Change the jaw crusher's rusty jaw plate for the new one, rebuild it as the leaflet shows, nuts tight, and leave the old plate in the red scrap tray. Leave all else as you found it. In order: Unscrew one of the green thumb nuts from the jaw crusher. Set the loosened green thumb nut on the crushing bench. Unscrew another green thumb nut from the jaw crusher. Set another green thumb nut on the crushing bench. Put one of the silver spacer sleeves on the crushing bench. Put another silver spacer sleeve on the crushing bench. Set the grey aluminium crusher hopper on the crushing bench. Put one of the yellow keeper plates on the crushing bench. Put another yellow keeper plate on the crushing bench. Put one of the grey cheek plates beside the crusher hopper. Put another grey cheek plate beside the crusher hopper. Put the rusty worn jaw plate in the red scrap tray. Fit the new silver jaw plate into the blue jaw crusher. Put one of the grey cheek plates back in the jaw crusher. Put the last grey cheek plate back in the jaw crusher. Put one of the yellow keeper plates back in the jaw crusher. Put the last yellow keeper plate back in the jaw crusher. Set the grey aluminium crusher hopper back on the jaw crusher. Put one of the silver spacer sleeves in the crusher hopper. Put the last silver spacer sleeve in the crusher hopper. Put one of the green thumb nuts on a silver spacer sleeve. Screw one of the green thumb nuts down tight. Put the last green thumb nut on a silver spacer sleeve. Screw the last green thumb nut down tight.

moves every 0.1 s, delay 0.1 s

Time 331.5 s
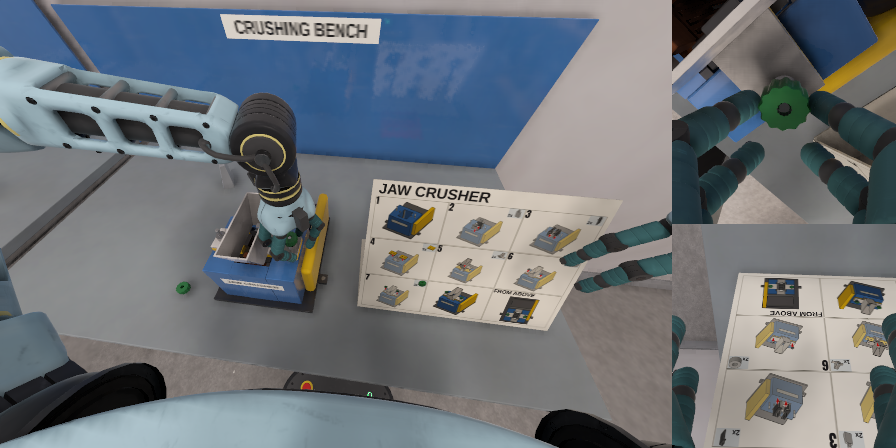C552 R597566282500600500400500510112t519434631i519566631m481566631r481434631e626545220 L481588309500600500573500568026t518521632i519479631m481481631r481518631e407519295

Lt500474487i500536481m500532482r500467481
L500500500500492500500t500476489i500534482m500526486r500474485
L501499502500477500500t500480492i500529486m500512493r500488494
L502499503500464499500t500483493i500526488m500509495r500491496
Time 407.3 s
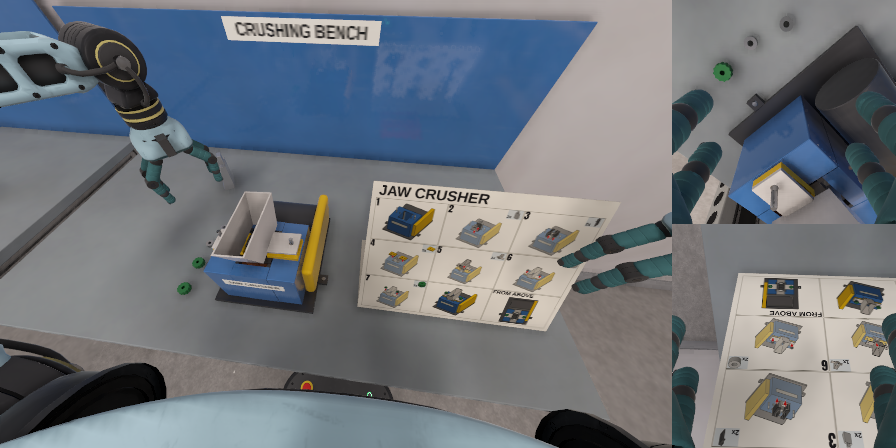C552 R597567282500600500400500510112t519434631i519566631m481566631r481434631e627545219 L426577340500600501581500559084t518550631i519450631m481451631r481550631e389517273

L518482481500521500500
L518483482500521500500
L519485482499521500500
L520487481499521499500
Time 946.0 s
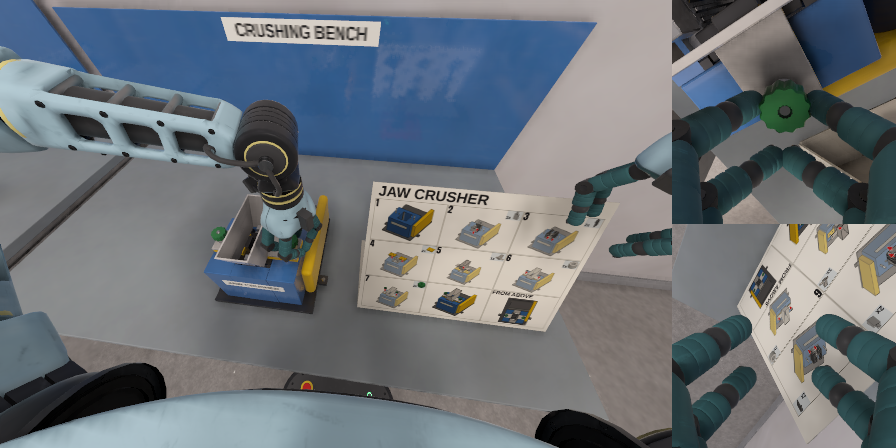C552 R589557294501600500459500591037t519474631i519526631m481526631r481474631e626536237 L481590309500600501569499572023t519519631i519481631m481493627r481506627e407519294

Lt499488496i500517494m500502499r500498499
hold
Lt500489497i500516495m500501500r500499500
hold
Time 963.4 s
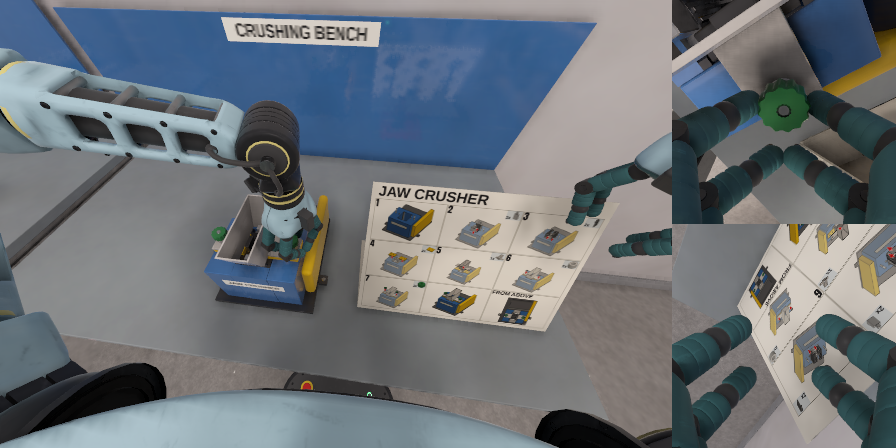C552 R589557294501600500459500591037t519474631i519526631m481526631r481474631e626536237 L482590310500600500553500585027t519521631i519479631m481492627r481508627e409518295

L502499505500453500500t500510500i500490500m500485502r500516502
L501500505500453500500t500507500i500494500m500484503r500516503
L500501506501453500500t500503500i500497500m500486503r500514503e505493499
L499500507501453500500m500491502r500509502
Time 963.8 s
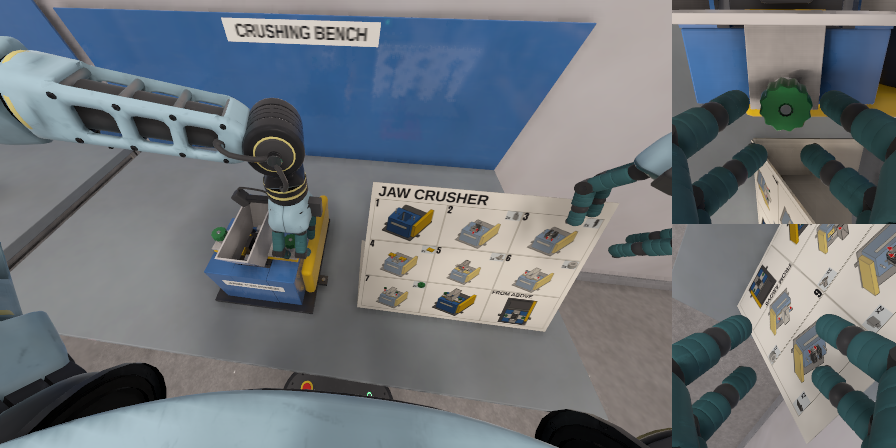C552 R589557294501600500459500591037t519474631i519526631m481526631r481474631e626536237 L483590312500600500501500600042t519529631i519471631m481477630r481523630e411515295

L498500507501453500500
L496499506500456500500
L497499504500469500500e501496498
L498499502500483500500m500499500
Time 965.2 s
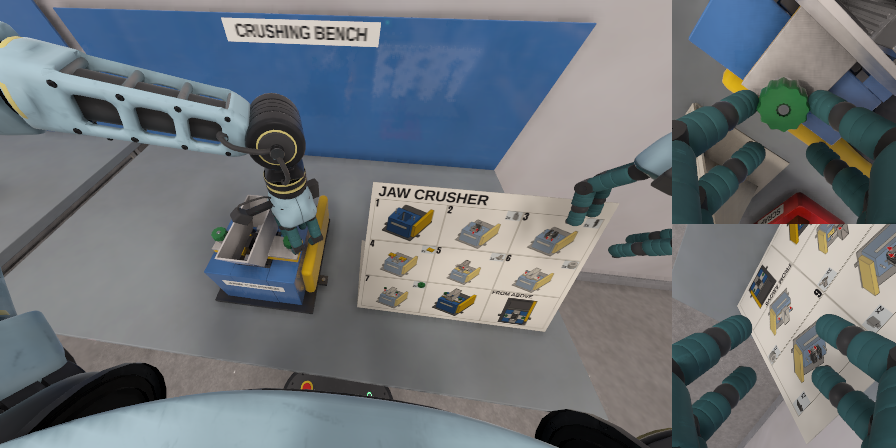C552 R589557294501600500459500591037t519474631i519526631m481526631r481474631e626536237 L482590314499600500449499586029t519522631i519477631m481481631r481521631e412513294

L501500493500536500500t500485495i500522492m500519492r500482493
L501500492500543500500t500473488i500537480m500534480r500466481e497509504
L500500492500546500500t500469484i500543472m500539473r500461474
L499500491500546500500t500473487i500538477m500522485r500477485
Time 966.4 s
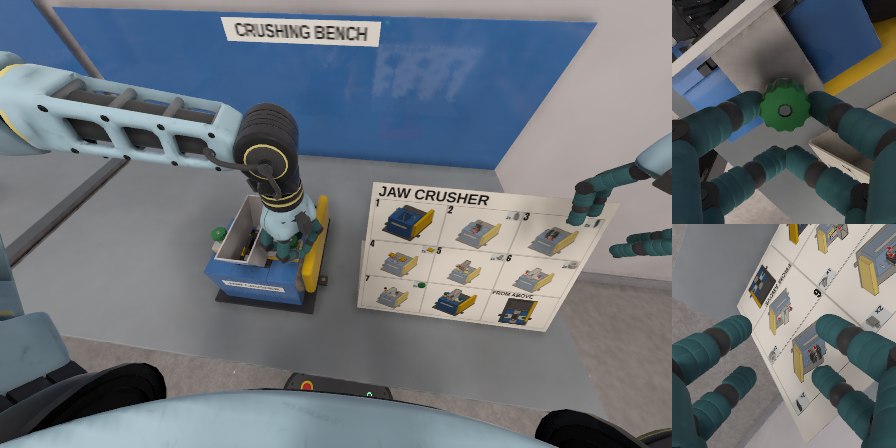C552 R589557294501600500459500591037t519474631i519526631m481526631r481474631e626536237 L481590308500600501572500569022t519520630i519481630m481495626r481507626e408519295

Lm500507497
hold
L500499498500497500500t500488496i500516494m500505497r500495497
L501500500500484500500t500496499i500506498m500502499r500498499
L502500502500469500500t500501500i500499500m500499500r500501500e505496501
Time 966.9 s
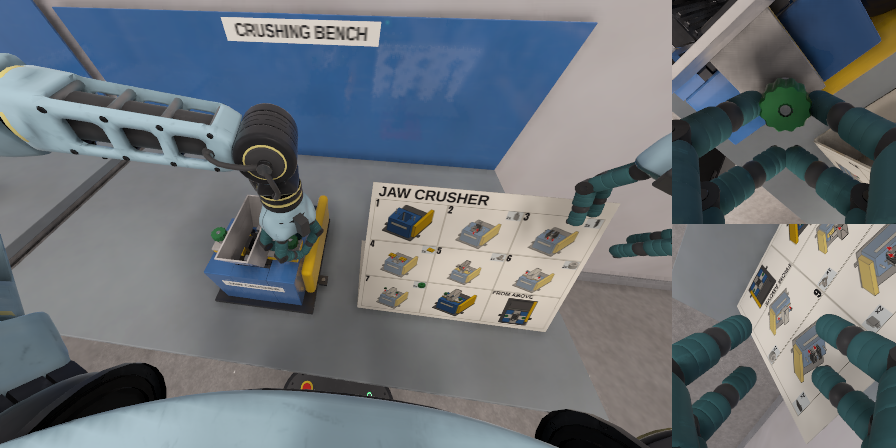C552 R589557294501600500459500591037t519474631i519526631m481526631r481474631e626536237 L481590308500600500572500569023t519520631i519481630m481495626r481507627e408519295

L503500503500458500500t500503500i500497500m500497500r500503500
L502500505500454500500t500504500i500495500m500495501r500505501
L501500506500453500500t500508500i500491500m500484503r500514503e506493499
L500499507500453500500t500508500i500493500m500483504r500515503
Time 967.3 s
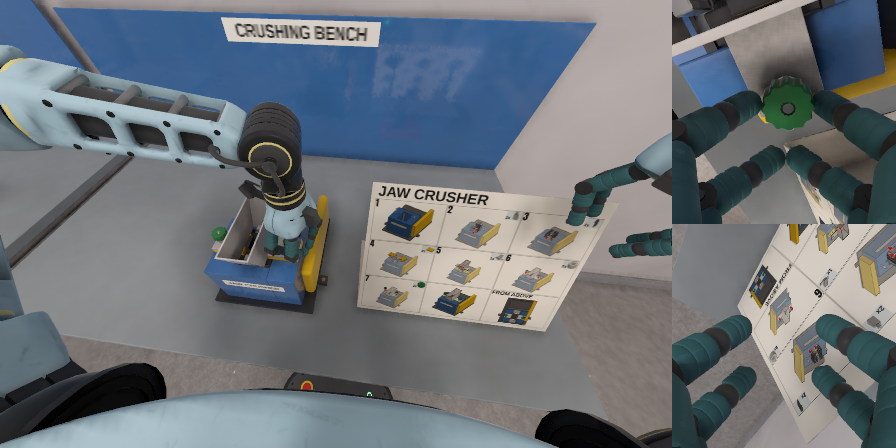C552 R589557294501600500459500591037t519474631i519526631m481526631r481474631e626536237 L482591310500600500535500594032t519525631i519477631m481492627r481511627e410517295

L499499507500453500500t500504500m500484504r500513503e504494499
L499499508501453500500t500499500i500499500m500490502r500509502
L498499508501453500500
L497499507500455500500e503494497
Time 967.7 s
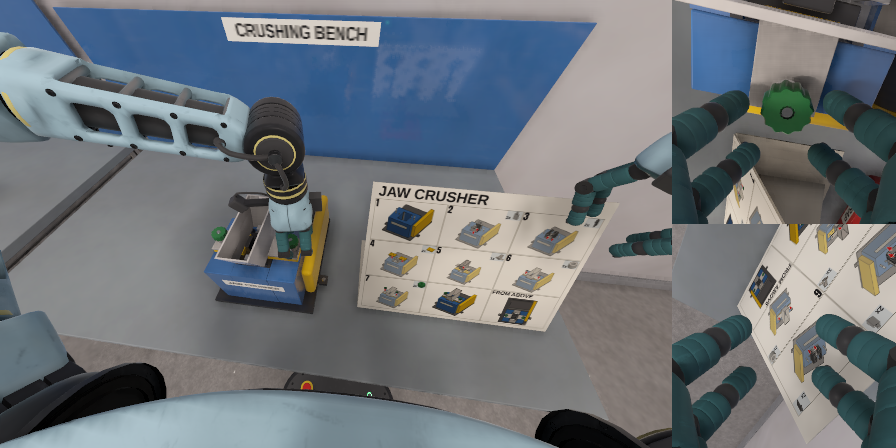C552 R589557294501600500459500591037t519474631i519526631m481526631r481474631e626536237 L483590313500600500481500598042t519529631i519472631m481475631r481526631e412514294

L497498505500468500500m500498500
L498499502r500501500
hold
hold
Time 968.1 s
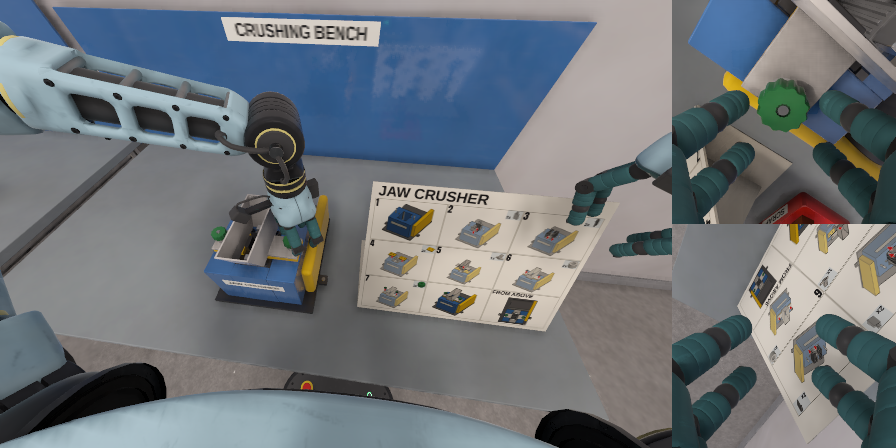C552 R589557294501600500459500591037t519474631i519526631m481526631r481474631e626536237 L482590314499600500449500586041t519528631i519472631m481472631r481527631e412513294

hold
hold
Lt500489500i500510500m500510500r500490500
Lt500492498i500512498m500512498r500487497
Lt500497500i500503500m500503500r500496500
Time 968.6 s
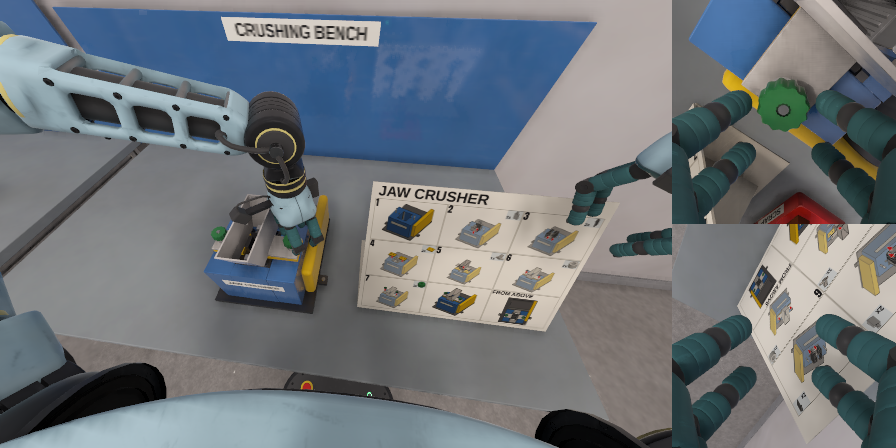C552 R589557294501600500459500591037t519474631i519526631m481526631r481474631e626536237 L482590314499600500448499586027t519521631i519478631m481479630r481521631e412513294

Lt500496500m500504500r500496500
Lt500490497i500515495m500513496r500487496
Lt500477490i500534483m500532484r500468483
Lt500475488i500538479m500534480r500466479
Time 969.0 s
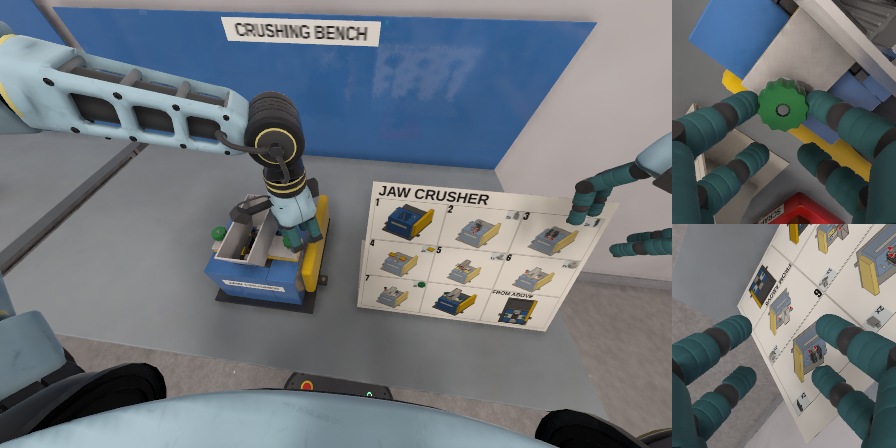C552 R589557294501600500459500591037t519474631i519526631m481526631r481474631e626536237 L482590314499600500448500586023t519518630i519480630m481492626r481507626e412513294

Lt499482493i500529487m500515492r500485492
L500499498500508500500t499489497i500520493m500504499r500496499
L501499496500522500500t500491497i500516494m500501500r500499500
L502499494500536500500t500492497i500515495m500501500r500499500e498507504
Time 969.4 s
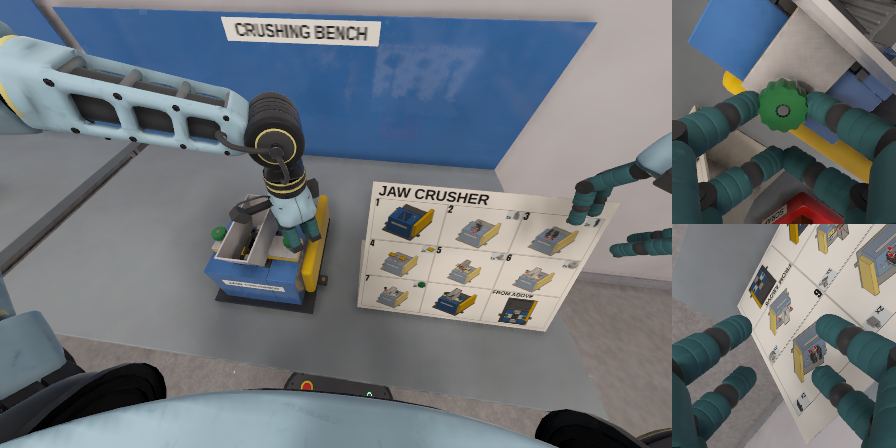C552 R589557294501600500459500591037t519474631i519526631m481526631r481474631e626536237 L482590314499600500456500590023t518519630i519480630m481493626r481506626e412513294

L502500492500543500500t500492497i500514495m500499500r500501500
L500500491500546500500t500490497i500516495m500502499r500498499
L499500491500547499500t500488496i500519493m500505498r500495498e494509503
L498500491500547499500t500486495i500522491m500509496r500491496
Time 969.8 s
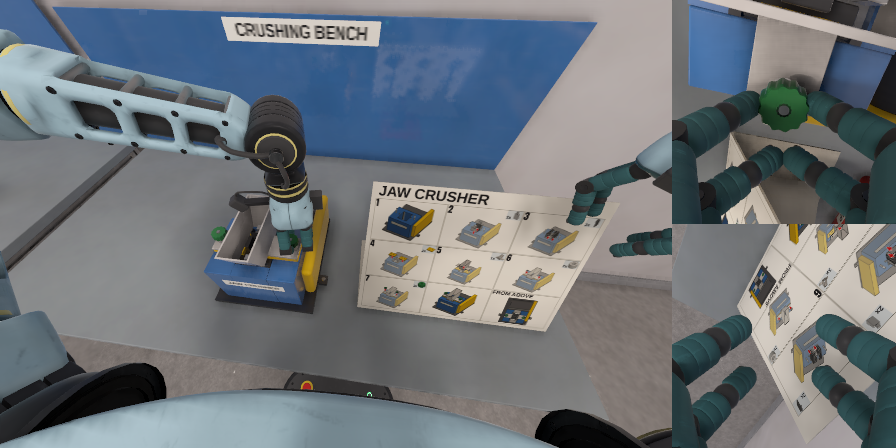C552 R589557294501600500459500591037t519474631i519526631m481526631r481474631e626536237 L483590312500600500506500600023t519519630i519480630m481493626r481506626e411515295

L496500491500547500500t500484493i500524489m500511494r500489494
L495500492500547500500t500482493i500527488m500512493r500488493e493510501
L495500492500547500500m500513493r500487493
L495500494500538500500t500481492i500527487
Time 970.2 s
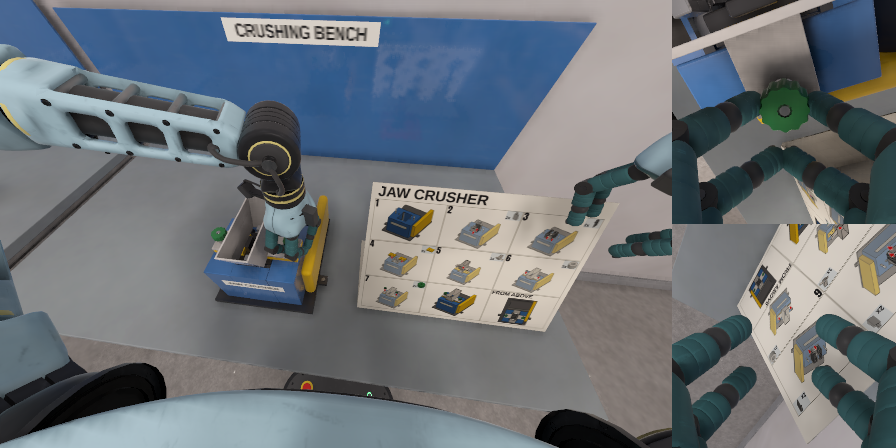C552 R589557294501600500459500591037t519474631i519526631m481526631r481474631e626536237 L482590309500600500557500582022t519519630i519481630m481494626r481505626e408518295

L496500496500524500500m500513493r500487493
hold
hold
hold
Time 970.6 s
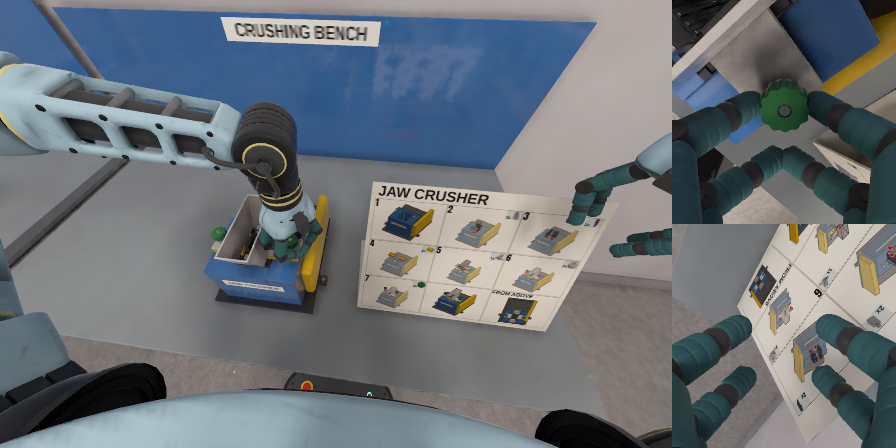C552 R589557294501600500459500591037t519474631i519526631m481526631r481474631e626536237 L481590309500600500573500568022t519519630i519481630m481494626r481505626e407519295

hold
L500499501500485500500t500486495i500521491m500510495r500490495
L502500503500469500500t500495499i500507498m500503499r500497499
L503500505500458500500t500501500i500499500m500499500r500501500
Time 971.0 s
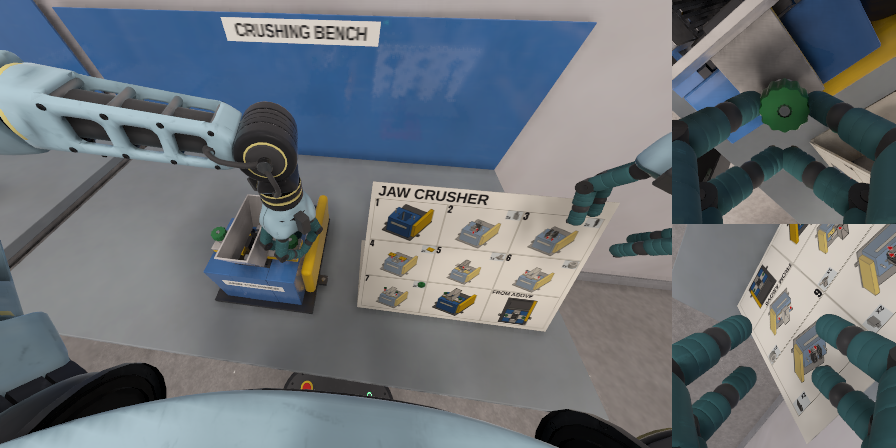C552 R589557294501600500459500591037t519474631i519526631m481526631r481474631e626536237 L482590309500600500563500578023t519519630i519481630m481494626r481505626e408518295

L502500506500454500500t500503500i500497500m500497500r500503500
L502501507500453500500t500505500i500495500m500495500r500505500e507492500
L501500508501453500500t500509500i500491500m500486503r500515503
L500499507501453500500t500506501i500493501m500484504r500517504
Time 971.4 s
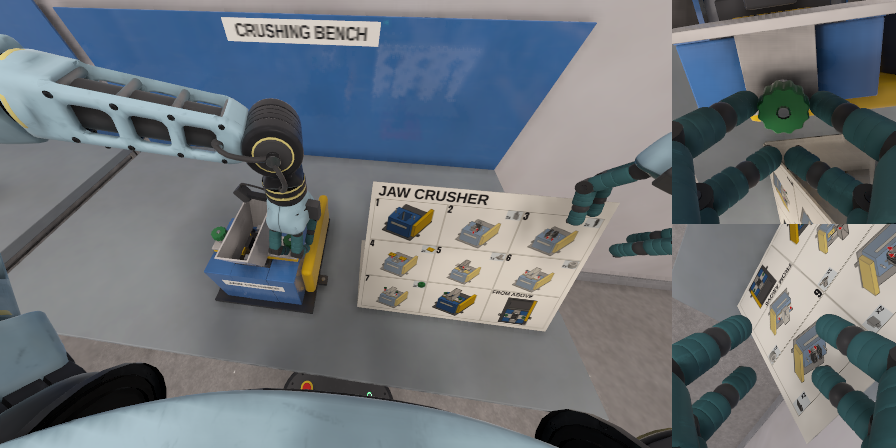C552 R589557294501600500459500591037t519474631i519526631m481526631r481474631e626536237 L483591312500600500514500599034t519525630i519475630m481488627r481511627e411515295

L499499507501453500500t500503501i500497501m500486504r500515504e504492497
L498499506500453500500m500491502r500510502
L497499505500456500500m500494501
L497499504500469500500
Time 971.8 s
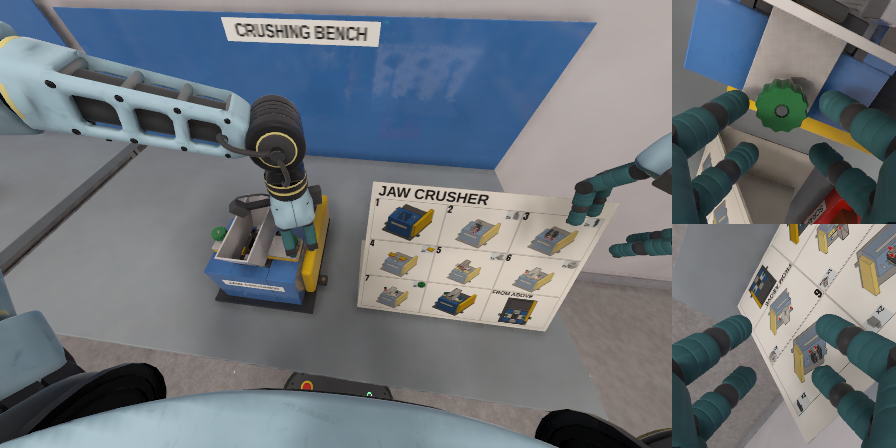C552 R589557294501600500459500591037t519474631i519526631m481526631r481474631e626536237 L482590314499600500461500592040t519528631i519472631m481474631r481526630e413512293

L498499502500483500500
hold
hold
L499500499
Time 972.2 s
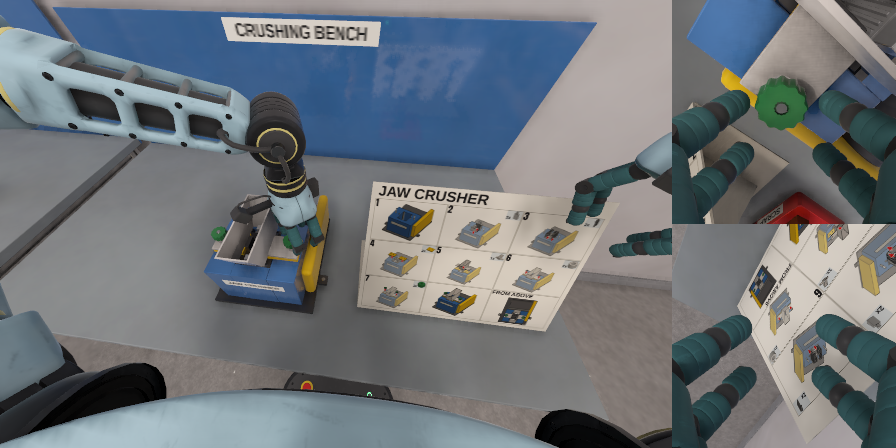C552 R589557294501600500459500591037t519474631i519526631m481526631r481474631e626536237 L482590315499600500448500585040t519528631i519472631m481472631r481527631e413511293

hold
Lr500501501
Lt500494500i500505500m500505501r500495501
Lt500490500m500510500r500490500
Lt500495500i500505500m500505500r500495500
Lt500495500i500505500m500506500r500494500
Lt500497500i500505500
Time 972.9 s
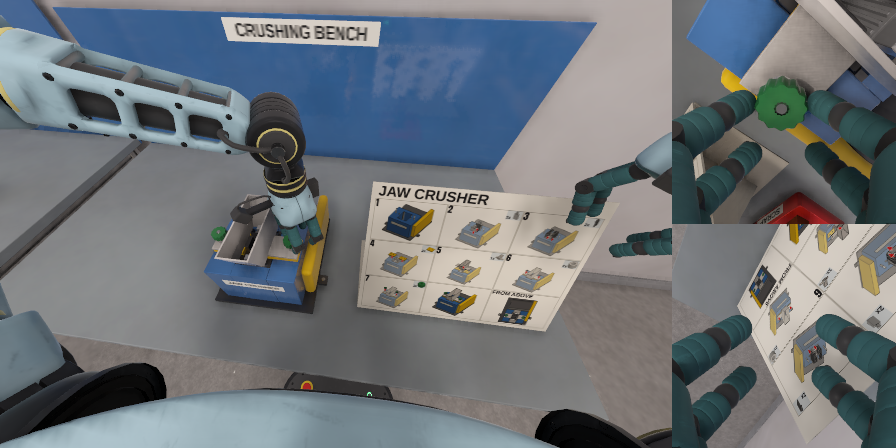C552 R589557294501600500459500591037t519474631i519526631m481526631r481474631e626536237 L482590315499600500448500586028t519521631i519477631m481479631r481521631e413511293

Lt500495498i500508498m500507498r500493498
Lt500485493i500524490m500522490r500478490
Lt500477489i500535482m500532482r500468482
L499499498500503500500t500481492i500531485m500523488r500477488
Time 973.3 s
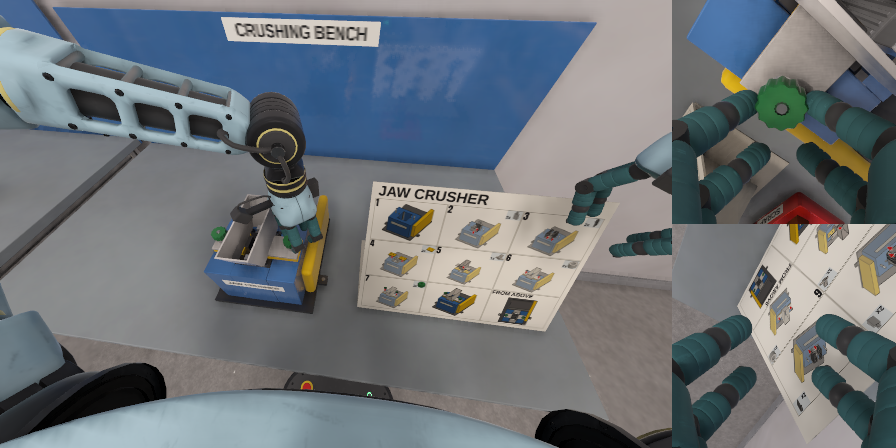C552 R589557294501600500459500591037t519474631i519526631m481526631r481474631e626536237 L482590315499600500448500586023t519518630i519479631m481492627r481508627e413511293

L500499496500515500500t500482493i500529487m500513494r500487494e497505503
L501499494501529500500t500484494i500526489m500510495r500490495
L501499493501540500500t500485495i500524490m500509496r500491496
L500499492500545500500t500487496i500521492m500507497r500493497e495509504
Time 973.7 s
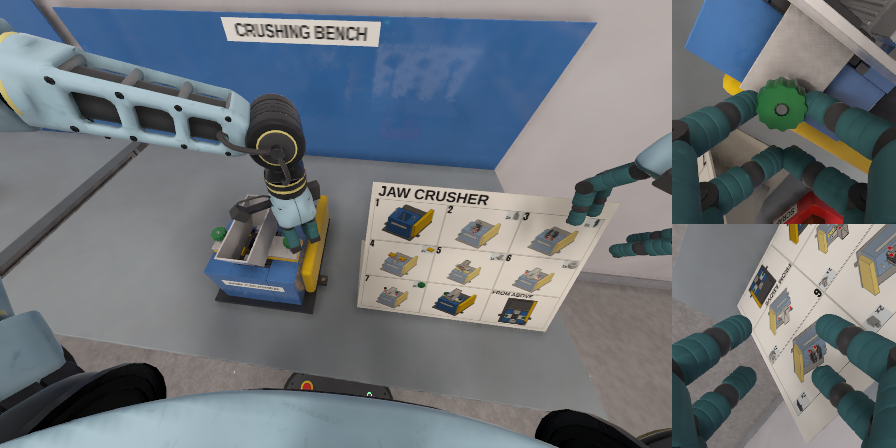C552 R589557294501600500459500591037t519474631i519526631m481526631r481474631e626536237 L483590314500600501466499594022t519518630i519480631m481494626r481505626e412513293

L499499491500547500500t500488496i500519493m500505498r500495498
L498499491500547500500t500490497i500517494m500503499r500497499
L497499491500547500500t500491497i500514495m500501500r500499500e493510502
L496500491500547500500t500493498i500512496m500498501r500502501
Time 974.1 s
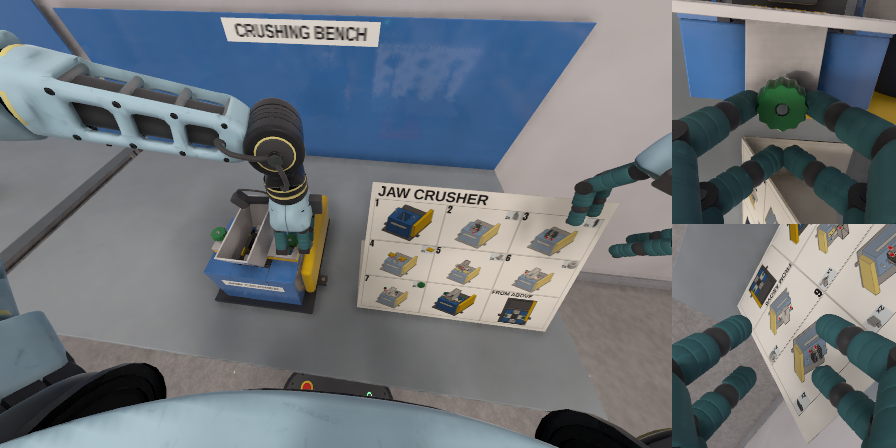C552 R589557294501600500459500591037t519474631i519526631m481526631r481474631e626536237 L483590311500600501519499598023t519518631i519479631m481494627r481506627e410515294

L495500491500547500500t500494498i500510497m500497501r500503501
L494500492500544500500t500495499i500508498m500496502r500504502
L495500494500531500500m500496501r500504501
L497500496500517500500t500493498i500509497m500499500r500501500
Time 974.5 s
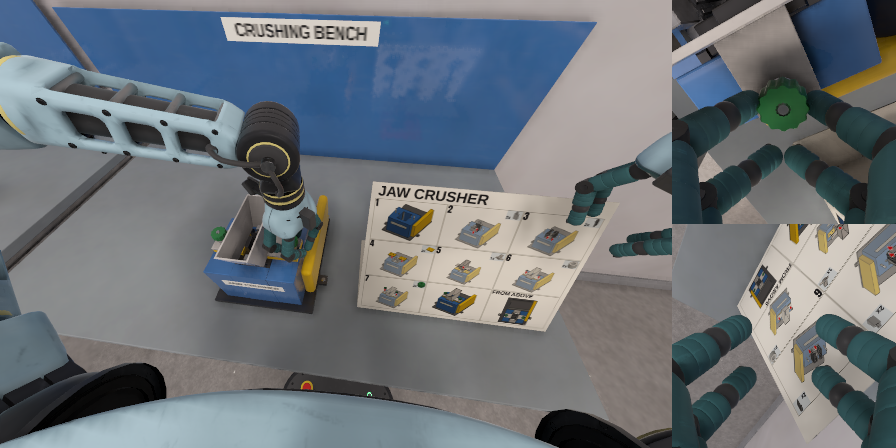C552 R589557294501600500459500591037t519474631i519526631m481526631r481474631e626536237 L482590309500600501566499575024t519519631i519480631m481490628r481509628e408517294

L498500498
hold
Lt499491497i500511497m500503499r500497499
Lt499490497i500512496m500504499r500496499
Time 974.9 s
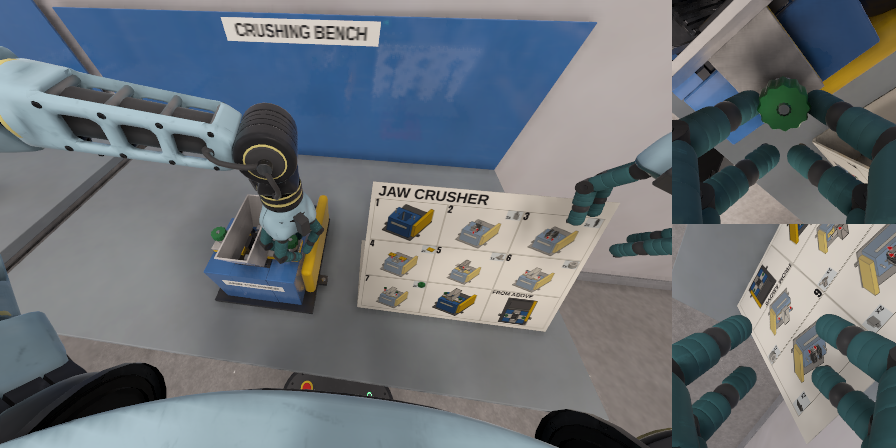C552 R589557294501600500459500591037t519474631i519526631m481526631r481474631e626536237 L481590308500600501573499568024t519519631i519480631m481490628r481510628e408518294

L499500500500492500500t500495499i500506499m500501500r500499500e501502502
L501500502500477500500t501500500i500499500m500498500r500502500
L502499504500464500500t501502500i500498500m500495501r500505501
L502499505500456500500t500504500i500496500m500494501r500506501e507494501
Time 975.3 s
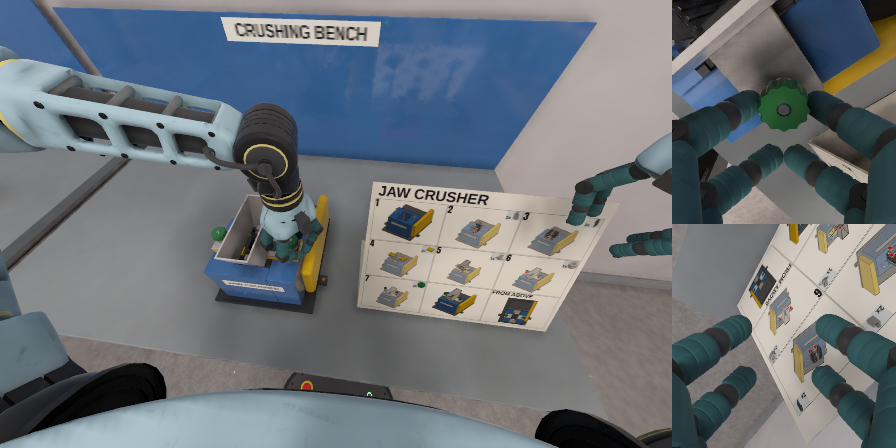C552 R589557294501600500459500591037t519474631i519526631m481526631r481474631e626536237 L482590309500600501563499578026t519520631i519479631m481491628r481509628e409517295

L501499505500454500500t500509500i500491500m500487502r500514502
L500499506500453500500t500509500i500491500m500486502r500514502
L500499506500453500500t500505500i500496500m500488502r500512502
L499499507500453500500t499500500m500492501r500508501e505493498
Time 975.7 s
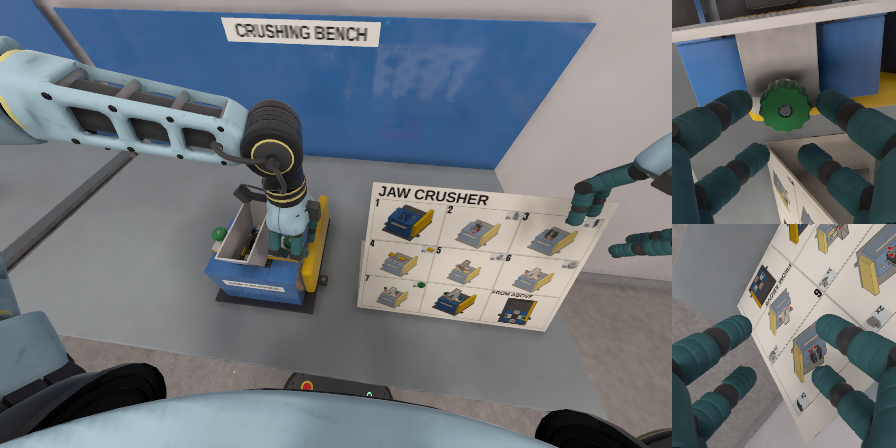C552 R589557294501600500459500591037t519474631i519526631m481526631r481474631e626536237 L483590311500600500515500599042t519529631i519471631m481479630r481522630e411514294

L498499507500453500500
L497500507500453500500t500499500i500501500
L497500505501462500500e502495497
L497500502501476500500
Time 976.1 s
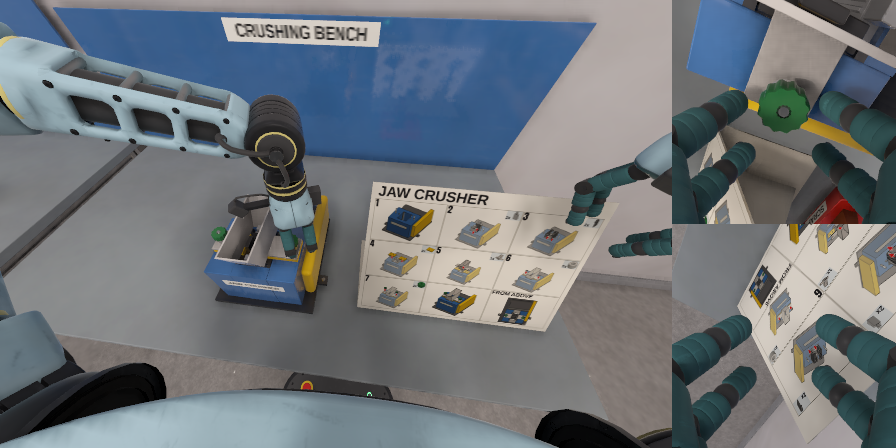C552 R589557294501600500459500591037t519474631i519526631m481526631r481474631e626536237 L482590314499600500461500592041t519528631i519471631m481473631r481527631e412512293

hold
Lm500499501
L499499500
hold
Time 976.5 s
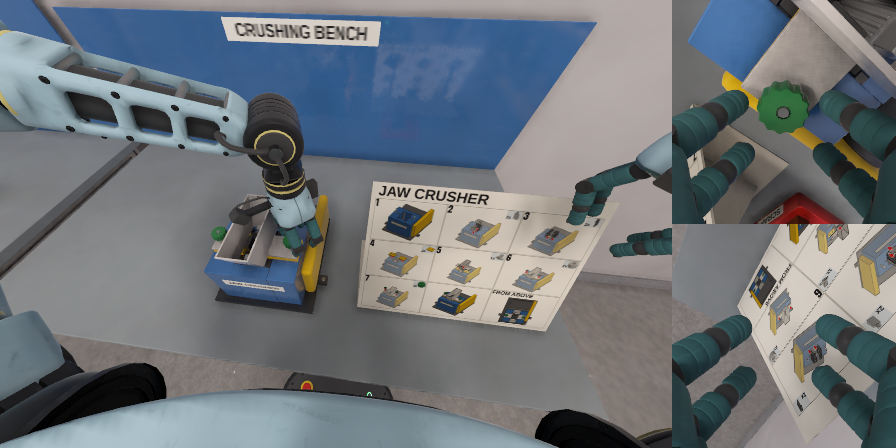C552 R589557294501600500459500591037t519474631i519526631m481526631r481474631e626536237 L482590314499600501448499585041t519528631i519471631m481472631r481527631e412511293

Lt500493500i500506500m500506500r500495501
Lt500489500i500511500m500506500r500490501
Lt500494500i500505500m500506500r500496501
Lt500495500i500506500m500506500r500494500
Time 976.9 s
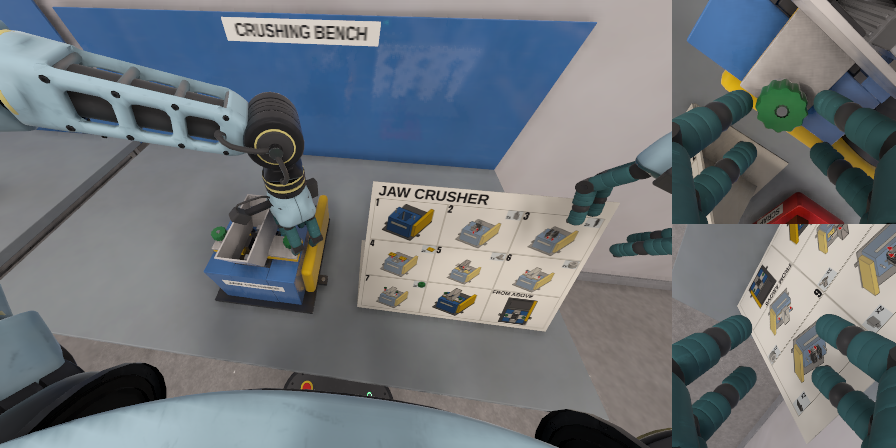C552 R589557294501600500459500591037t519474631i519526631m481526631r481474631e626536237 L482590315499600501448499586028t519521631i519477631m481476631r481522631e412511293

L499500499t500498499i500503499m500502499r500498499
Lt500489496i500517494m500515495r500484494
L499500499500502500500t500481492i500529487m500526488r500473487
L500500497500515500500t500479491i500533484m500528486r500471485
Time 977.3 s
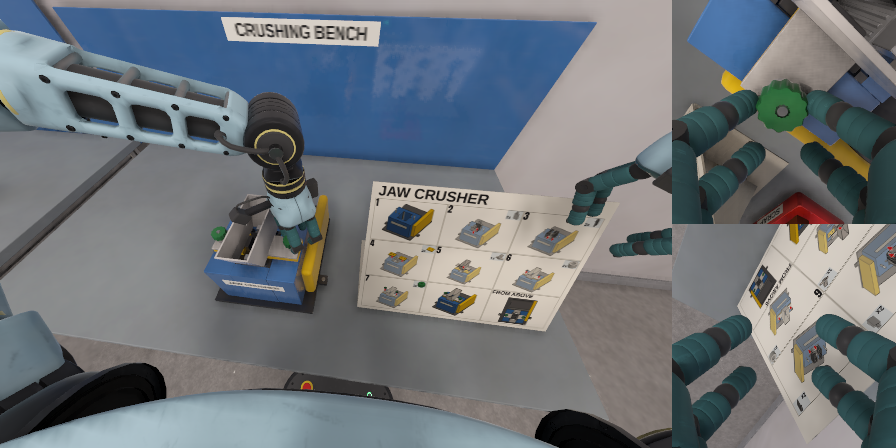C552 R589557294501600500459500591037t519474631i519526631m481526631r481474631e626536237 L482590314499600501448499586024t519519631i519479631m481485629r481513629e412511293

L502500495500530500500i500531486m500517491r500482491
L502500493500541500500t500483493i500527488m500510495r500490495
L502499492500545500500t500485495i500523491m500507498r500494498e496509505
L501499491500546500500t500487496i500520493m500504499r500496499
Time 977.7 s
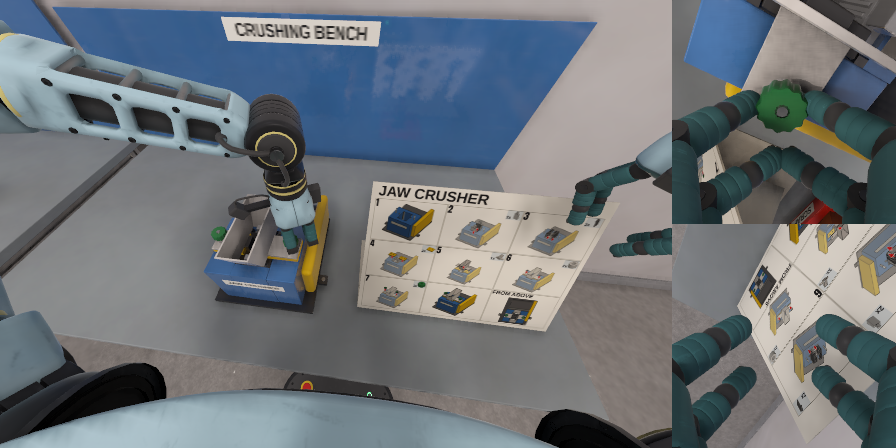C552 R589557294501600500459500591037t519474631i519526631m481526631r481474631e626536237 L483590313499600501479499598023t519518630i519479631m481493626r481504626e412513294

L500499491500547499500t499489497i500518494m500502500r500498500
L498500491500547500500t499490497i500516495m500500499r500499500
L497500491500547500500t499492498i500512497m500497501r500503501e493510503
L496500492500547500500t500494498i500510497m500495501r500505501
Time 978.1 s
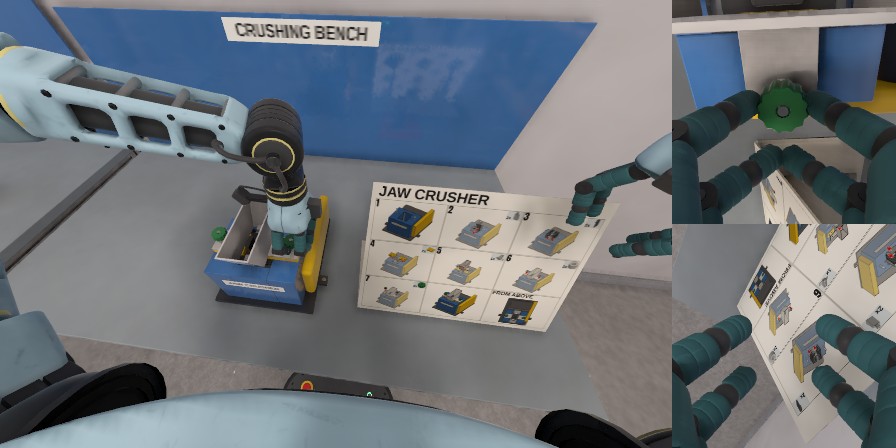C552 R589557294501600500459500591037t519474631i519526631m481526631r481474631e626536237 L482590311500600501533499594023t518519631i519479631m481492627r481506627e410516294

L495500493499544500500t500495499i500508498m500494502r500506502
L496500495499531500500i500506498m500494502r500506502
L497500497500517500500t500493498i500509497m500498501r500502501
Lt500491497i500511496m500503499r500497499
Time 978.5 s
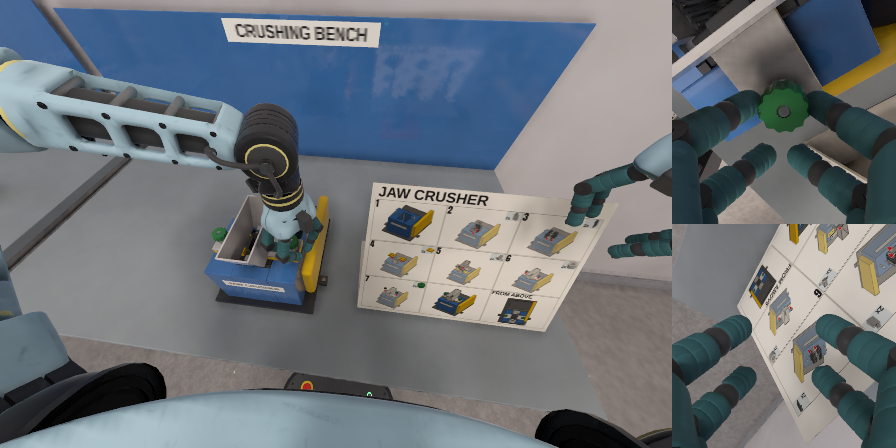C552 R589557294501600500459500591037t519474631i519526631m481526631r481474631e626537237 L481591309500600500571500571025t519519631i519479631m481486629r481512629e408518295

Li500513496m500505498
Lt500490497r500495498
Li500513496m500503499
L500500500500492500500t500495499i500507498m500501500r500499500
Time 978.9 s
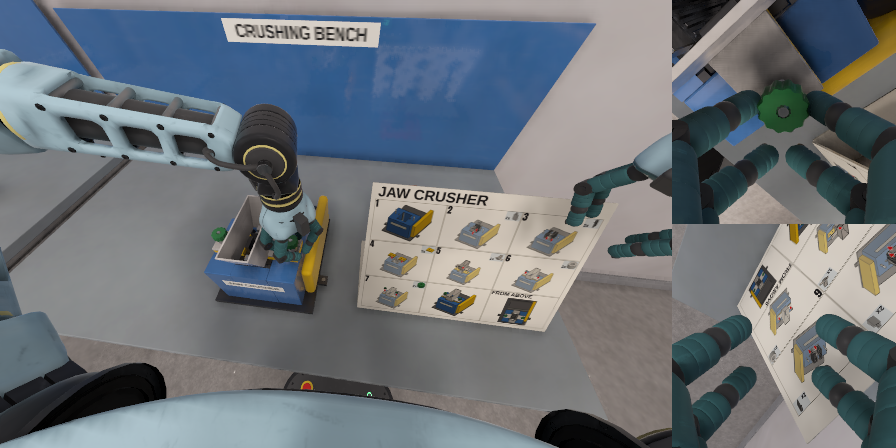C552 R589557294501600500459500591037t519474631i519526631m481526631r481474631e626537237 L481591309500600501573499568024t519519631i519479631m481490628r481508628e408518295

L502500501500477500500t500501500i500499500m500498501r500502501e504499501
L503500503500464500500t500502500i500498500m500495501r500505501
L503500505500457500500t500504500i500496500m500493501r500507501
L502500506500454500500t500509500i500491500m500488502r500515502e507493500
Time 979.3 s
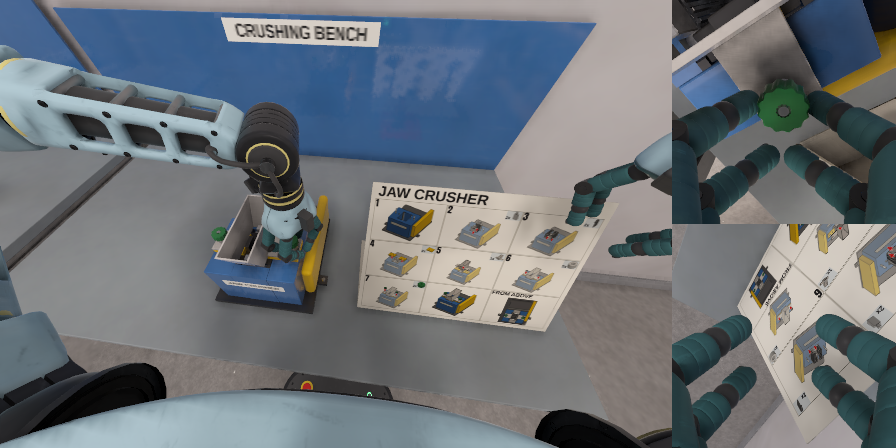C552 R589557294501600500459500591037t519474631i519526631m481526631r481474631e626536237 L482590310500600501552499585027t519521631i519478631m481488628r481510628e410516295

L501500506500453500500i500494500m500488502r500515502
L501500506500453500500t500505500i500497500m500489502r500512502
L500499506500453500500t500501500r500508501e505493499
L498499506500453500500m500496501
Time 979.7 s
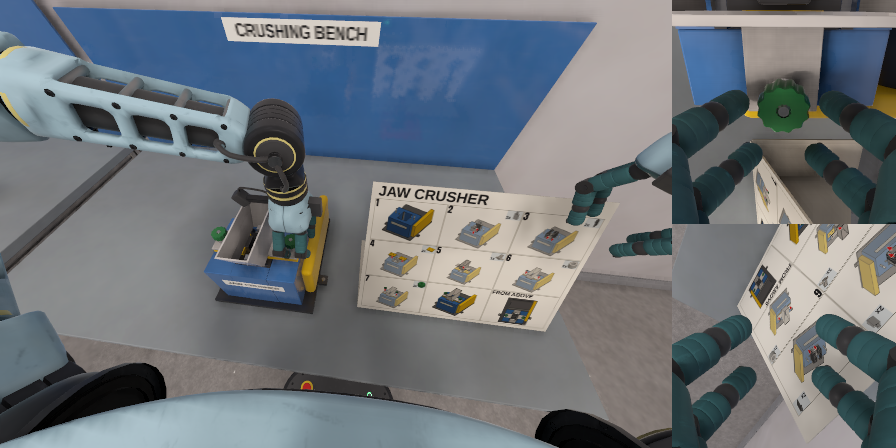C552 R589557294501600500459500591037t519474631i519526631m481526631r481474631e626536237 L483591312500600500501500600041t519529631i519472631m481475631r481524630e412514294

L497500506500453500500
L497500504501462500500m500498500
L498500502501476500500
hold
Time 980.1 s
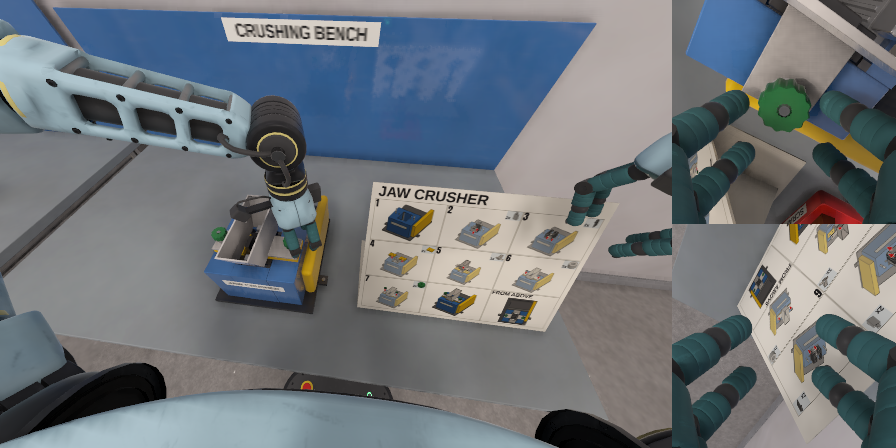C552 R589557294501600500459500591037t519474631i519526631m481526631r481474631e626536237 L482591314499600500453499588041t519529631i519472631m481473631r481527631e413511293

hold
hold
hold
Lt500493500i500506500m500506500r500495501
Lt500496499i500506499m500505499r500495500
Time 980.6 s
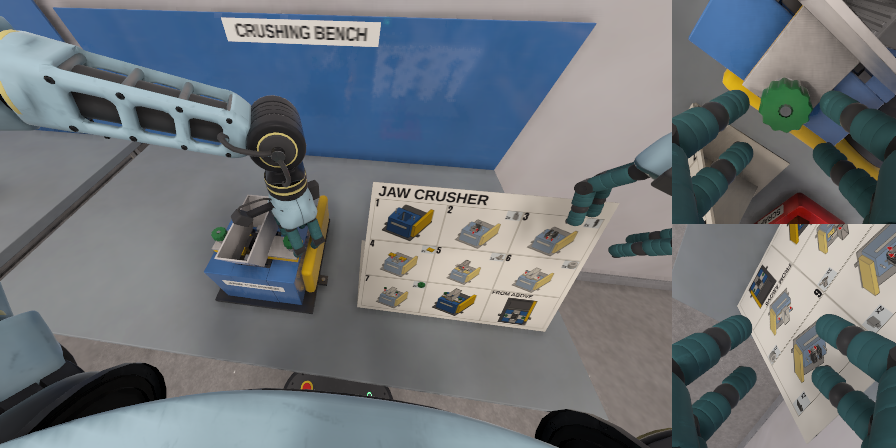C552 R589557294501600500459500591037t519474631i519526631m481526631r481474631e626536237 L482591314499600501448499585041t519528631i519472631m481472631r481527631e413511293

Lt500485495i500523492m500522493r500478493
Lt500494500i500505500m500504500r500495500
Lt500502501i500498501m500502501r500497501
Lt500494499i500510498m500505500r500495500
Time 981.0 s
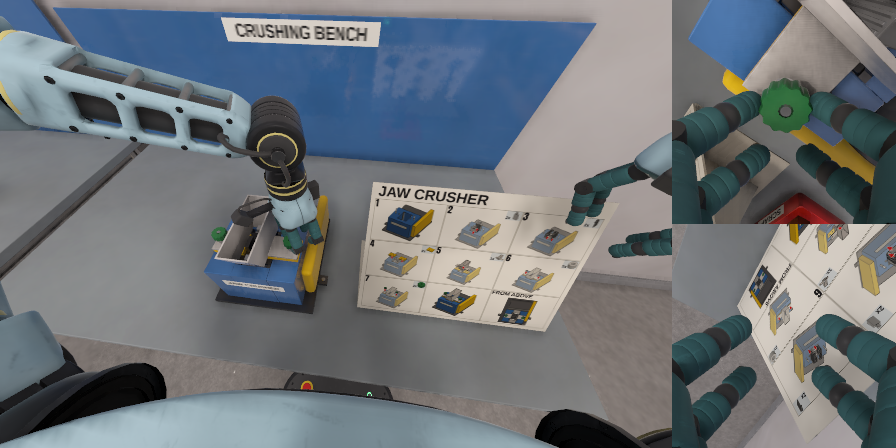C552 R589557294501600500459500591037t519474631i519526631m481526631r481474631e626536237 L482591314499600501448499586027t519522631i519479630m481484629r481515629e413511293

Lt500480491i500531485m500526487r500475487
Lt500469483i500544470m500540472r500461471
L499499499500502500500m500532476r500468475
L500499497500515500500t500471486i500542473m500526482r500474481e497506503
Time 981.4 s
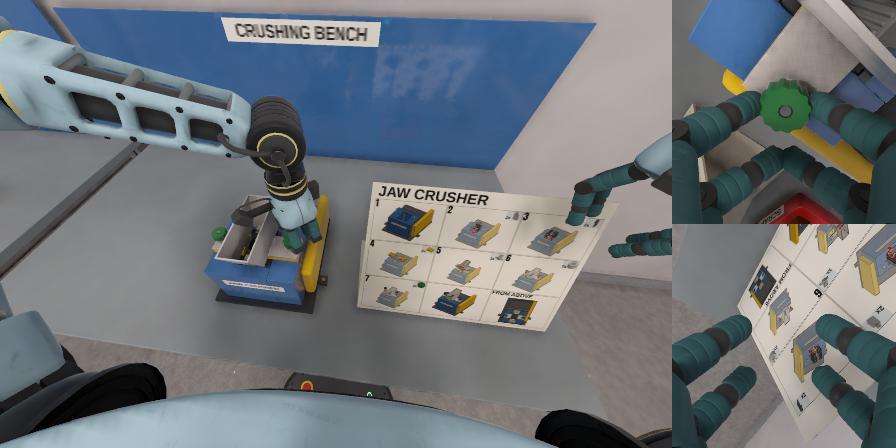C552 R589557294501600500459500591037t519474631i519526631m481526631r481474631e626536237 L482591314499600501448499586022t519519629i519481630m481495625r481504625e413511293

L500498494500530500500t500473487i500540475m500525483r500475483
L501498493500541500500t500474488i500539476m500524484r500476484
L500499492500545500500t500475489i500538477m500523485r500477485e496509504
L499499492500546500500i500538478m500522486r500478485
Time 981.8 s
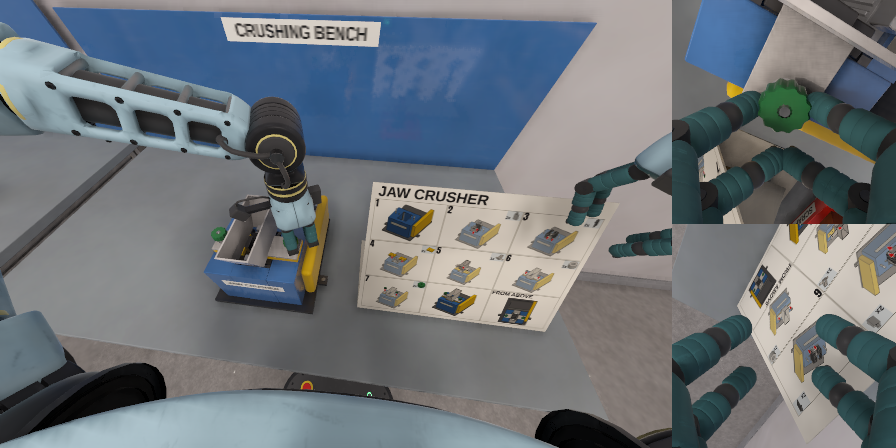C552 R589557294501600500459500591037t519474631i519526631m481526631r481474631e626536237 L483591313500600500479500598022t519519629i519481630m481495626r481504626e412513294

L498499492500546500500t500476490i500537479m500521487r500479486
L497499492500547500500t500477490i500535480r500480487e494509502
L496499492500547500500t500478491i500535481m500520488r500481488
L495499492500547500500t500479491i500534482m500518489r500482489
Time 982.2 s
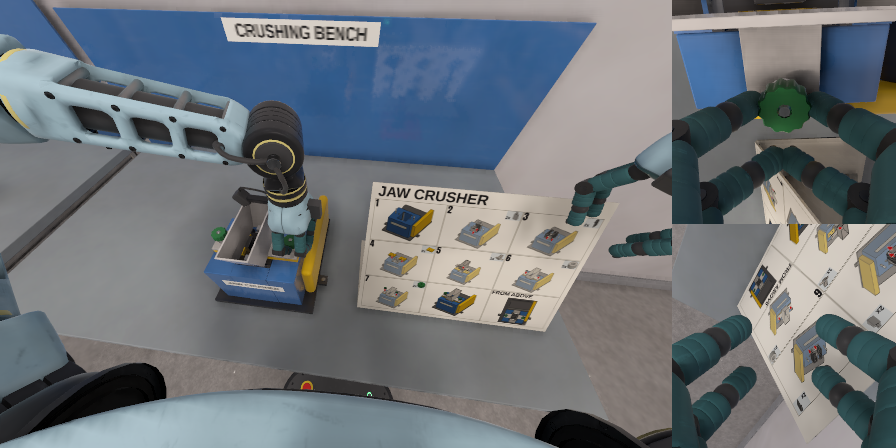C552 R589557294501600500459500591037t519474631i519526631m481526631r481474631e626536237 L482591310500600500533500595022t519519630i519481630m481495626r481505626e410516295

L495499493500544500500t500479492i500533483m500518490r500483490e492509501
L496499495500532500500t500480492i500532484m500517490
L497499497i500531484r500484490
Lt500481492i500530485m500515491r500485491
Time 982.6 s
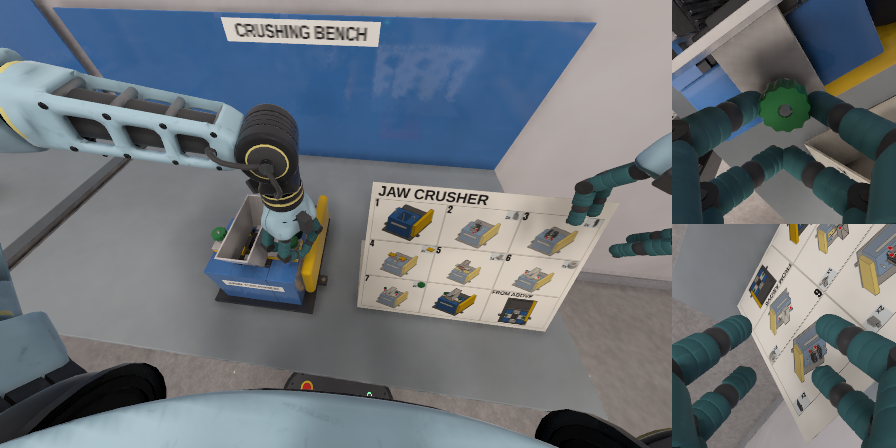C552 R589557294501600500459500591037t519474631i519526631m481526631r481474631e626536237 L481591309500600500571500571023t519520630i519481630m481494626r481505626e408519295

Lt500481493i500529486m500514492r500485492
Lt499482493r500486492
hold
L500499500500492500500t500491497i500515494m500507496r500493496
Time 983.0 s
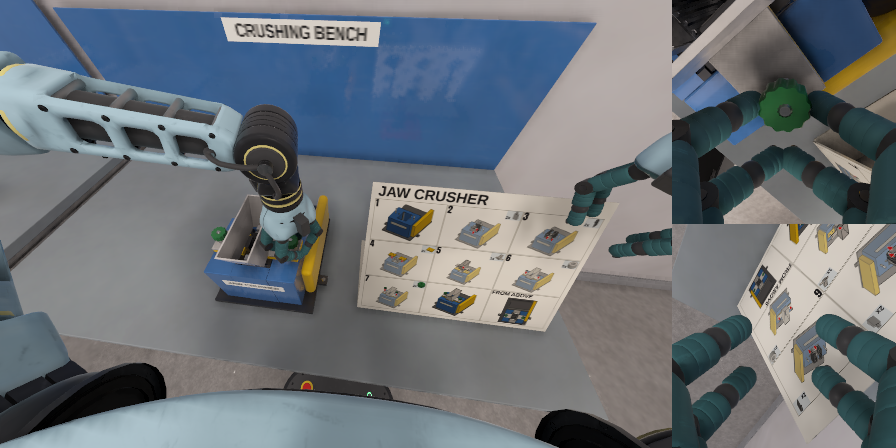C552 R589557294501600500459500591037t519474631i519526631m481526631r481474631e626536237 L481591309500600500573500568023t519520630i519481630m481494626r481505626e408519295

L501498502500478500500t501500500i500499500m500499500r500499500
L503499504501464500500t501502500i500498500m500498500r500502500e506494500
L503499505501457500500t500504500i500496500m500496500r500504500
L502500506500454500500t500508500i500493500m500487502r500514502
